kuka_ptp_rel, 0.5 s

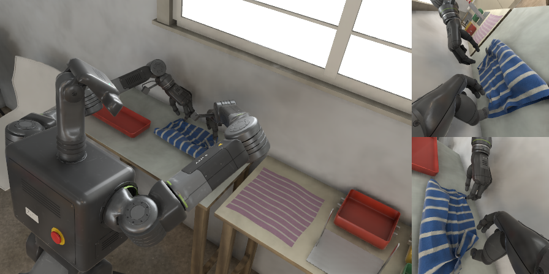R joints 120 18 -128 76 113 -25 1, 652 -30 848, 10 0 -99, 68 73 7, 46, tips 15 17 125, 24 77 125, 6 77 126, -10 40 66, -21 39 59. L joints 84 23 -57 46 96 -74 -75, 685 146 828, 20 -6 -98, -7 99 -8, 29, tips 15 -25 124, 24 -69 125, 7 -69 125, -10 -40 66, -22 -39 60. Torso joints 180. Base. Camera -319 -608 1757, 65 41 -64, 58 -81 7

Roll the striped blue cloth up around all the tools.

R: PTP_REL {A1 1.20, A2 -1.71, A3 -0.21, A4 2.00, A5 -16.92, A6 -2.62, A7 27.16}
R: GRIP(46.0)
L: PTP_REL {A1 0.20, A2 -0.14, A3 -0.76, A4 -0.74, A5 0.67, A6 0.50, A7 -0.70}
L: GRIP(28.8)
SET_torso({t1 -2.0})
